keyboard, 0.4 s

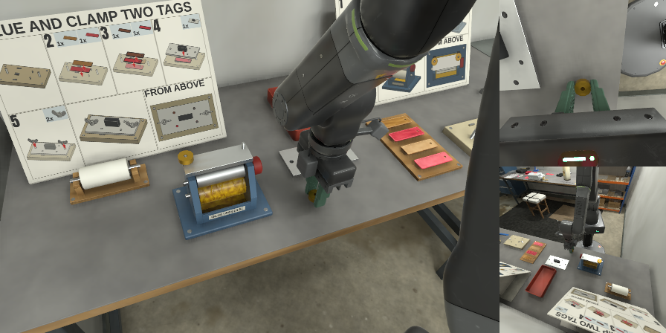R 138 501 407, 0 100 -1, 36 -1 -93, 24. Base. Camera 535, 2 72 69, 100 -2 0

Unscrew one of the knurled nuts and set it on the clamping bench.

> f14 e1 x24
